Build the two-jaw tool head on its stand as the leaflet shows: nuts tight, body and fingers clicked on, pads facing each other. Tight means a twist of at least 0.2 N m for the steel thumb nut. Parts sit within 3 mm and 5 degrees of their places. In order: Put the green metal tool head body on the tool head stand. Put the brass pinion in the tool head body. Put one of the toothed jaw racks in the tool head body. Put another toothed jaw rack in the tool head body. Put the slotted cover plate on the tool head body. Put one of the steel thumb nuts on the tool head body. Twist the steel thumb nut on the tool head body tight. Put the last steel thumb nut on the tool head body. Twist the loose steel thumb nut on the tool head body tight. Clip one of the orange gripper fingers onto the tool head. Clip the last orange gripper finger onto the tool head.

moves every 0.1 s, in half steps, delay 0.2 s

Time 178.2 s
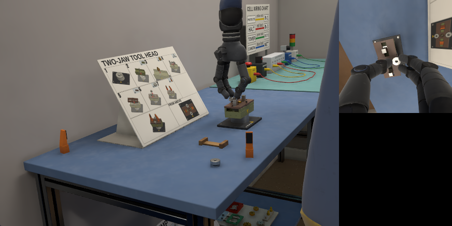C514 R550571568500600500428500569015t500481675i515517677m485518677e651454540

R500496500500404500500
R500496500500402500500t500499500e488480492
R498496499500402500500
R496496498500402500500e487476491
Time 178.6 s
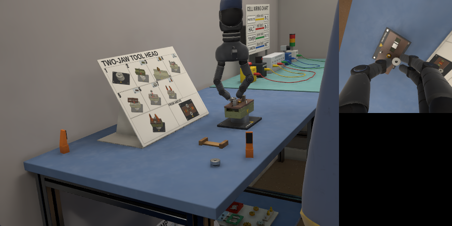C514 R550571569500600500401500512019t500479676i515520678m485521678e649450538

R498496499502402501500
R498496499502402501500e485476490
R499498497500402500500
R496496498500402500500
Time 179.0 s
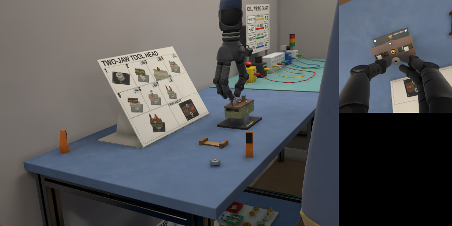C514 R550571569500600500424500435020t500478676i515520678m485521678e647444536

R498498499500402500500e480478490
R498496499500402500500
R497494496500402500500e478474486
R498498495502402501500
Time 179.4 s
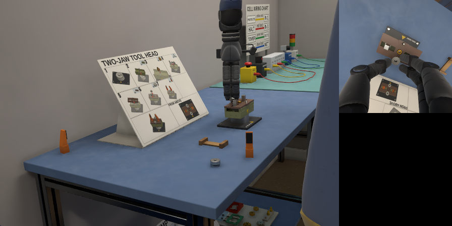C514 R549571569500600500479500402020t500478676i515520678m485521678e643438533

R497496496502402501500e477474484
R500498496500402500500
R498498495500406500500
R497500496500428500500e491498500
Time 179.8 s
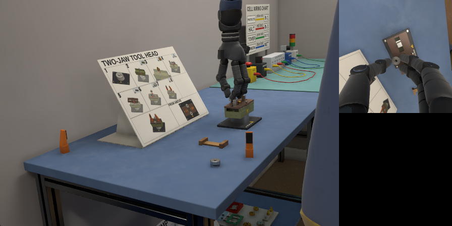C514 R549571569500600500550500414020t500478676i515520678m485521678e639431529

R499504497500454500500e504520513
R499508497500476500500e511530519
R501510498e509530518
hold
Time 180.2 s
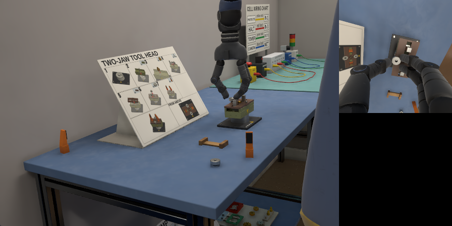C514 R548572569500600500592500461020t500478676i515520678m485520678e637429528

hold
hold
hold
hold
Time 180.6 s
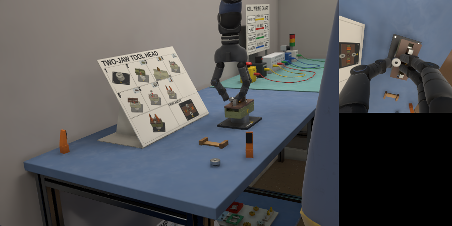C514 R549573569500600500593500464020t500478676i515520678m485520678e638432530

R499498497
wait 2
Rt500503501i500497501m500495500
Rt500504501i500496501e504514509
R501498498t500504500i500495500m500494500
Rt500499499i500500499m500494499e506518510
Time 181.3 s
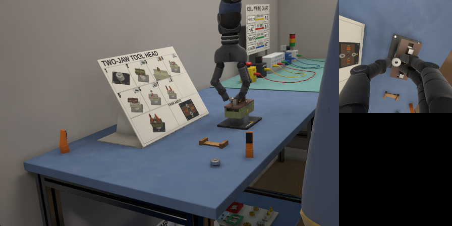C514 R549573569500600500593500464019t500478676i515520678m485520678e638433530

Rt500507497i500495498m500496498
Rt500516494i500489496m500490496
Rt500520492i500486495m500488495
hold
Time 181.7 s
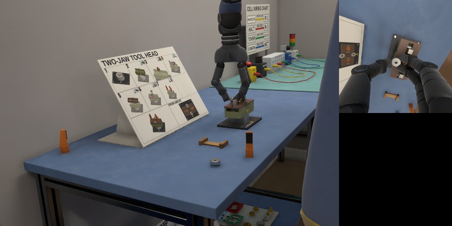C514 R549574569500600500593500464015t500479677i515518678m485515678e640435531

Rt500519492i500486495m500487494
hold
Rt500521491i500484494m500485494
Rt500523489i500483493m500483493
Rt500524489i500482493
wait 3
R499496497502504501500
R499496497502510501500e510522512
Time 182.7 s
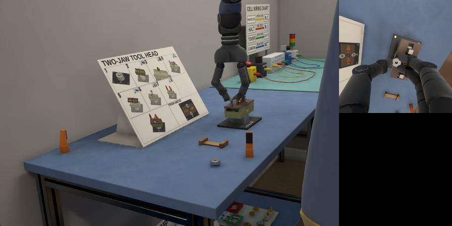C514 R549574569500600500593500464012t500481676i515516678m485515678e640435531

R499496497500512500500e511532517
R501496498500512500500e510530516
R499496497500512500500e509526513
R499496497500512500500e509528513
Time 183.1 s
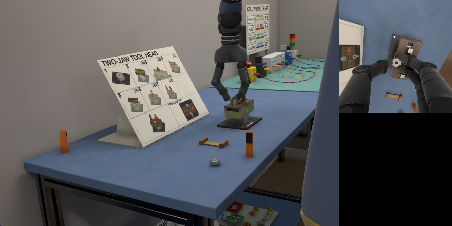C514 R549574569500600500591501459011t500482676i515516678m485515678e642438533

R499496497500512500500e509528513
R501496498500512500500e507528513
R501496498500512500500e507528513
R499496497500512500500e507528513
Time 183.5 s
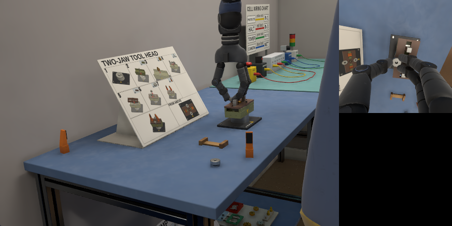C514 R549574569500600500587500450011t500482676i515516678m485515678e644442535

R499496497500512500500e507528513
R500496496500512500500e505528512
R502496496500512500500
R501496498500512500500
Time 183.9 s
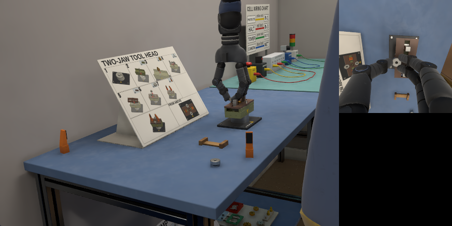C514 R549574569500600500582500443011t500482676i515516678m485515678e646447537

R502496496501512498500
R502496496501512498500
R501496498500512500500
R501496498500512500500
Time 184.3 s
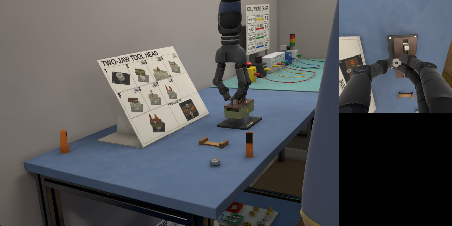C514 R549574569500600500576500436011t500482676i515516678m485515678e647449538

R502496496500512500500
R501496498500512500500
hold
hold
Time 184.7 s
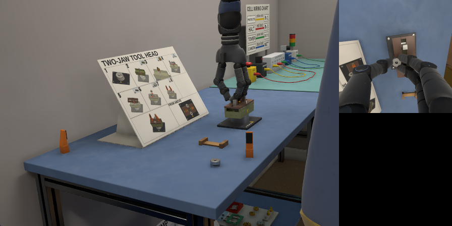C514 R549574569500600500570500429011t500482676i515516678m485515678e647450539

hold
hold
hold
Rm500482492
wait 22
R499496497
hold
hold
hold
hold
hold
hold
hold
Rt500521491i500484493m500483493
Rt500510496i500492497m500492497
Rt500499500i500501500m500501500
Rt500498500i500502500m500502500
Rt500498500i500502500m500502500
R499498497
